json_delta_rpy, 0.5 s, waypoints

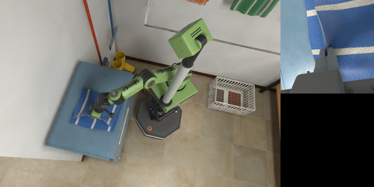R 77 632 1191, 8 42 -90, 70 -67 -25, 3. Camera -277 591 2282, 28 -25 -93, -54 -84 6

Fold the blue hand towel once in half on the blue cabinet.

{"arm": {"position": {"x": -22.8, "y": 24.1, "z": -29.8}, "rotation": {"roll": 4.0, "pitch": 7.2, "yaw": 1.4}, "grip": 0.00}}
